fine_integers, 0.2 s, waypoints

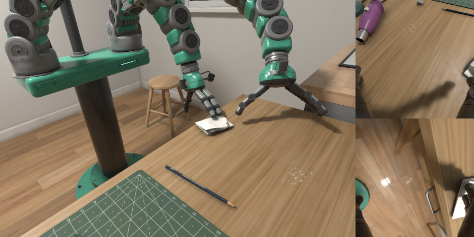R 651 83 734, 36 -11 -93, 88 -28 38, 126, tips 0 -102 125, 12 97 132, -12 97 132. L 888 125 796, 39 -51 -77, -86 -50 -9, 126, tips 0 102 126, 12 -102 129, -12 -102 129. Camera 1058 -408 1099, -63 59 -51, 71 70 -6
65129,8264,73446,22677,16653,3285,12610,0,-10194,12548,1152,9746,13170,-1151,9739,13174,88809,12518,79596,23463,-13958,9186,12610,0,10250,12570,1151,-10228,12853,-1152,-10228,12853

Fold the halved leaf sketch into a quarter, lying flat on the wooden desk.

65108,5597,76025,22285,18079,3010,12610,0,-10211,12510,1151,10146,12870,-1152,10139,12874,86208,12823,79995,23430,-13994,9138,12610,0,10249,12574,1151,-10228,12814,-1151,-10228,12814
